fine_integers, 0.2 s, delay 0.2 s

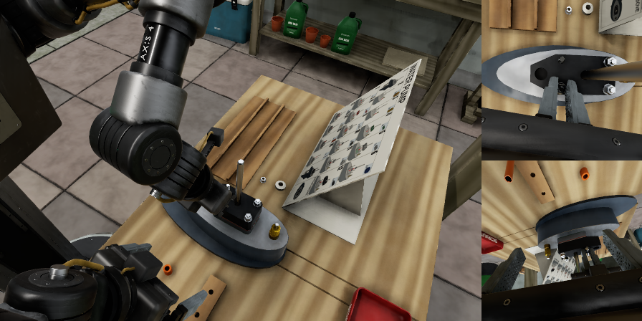R 469 -9 992, 17 56 -81, -96 29 0, 110. L 473 173 946, 15 41 -90, 94 -35 -1, 12. Base. Camera 602 -128 1468, -18 61 -77, 94 34 5
46854,-871,99205,-15399,20832,5025,10993,47313,17346,94561,-23255,-16121,-5296,1209,0,0,0

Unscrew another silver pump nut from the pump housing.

46871,-889,99208,-15399,20831,5033,10993,47372,17331,94449,-21584,-18019,-4927,8,5,0,-5
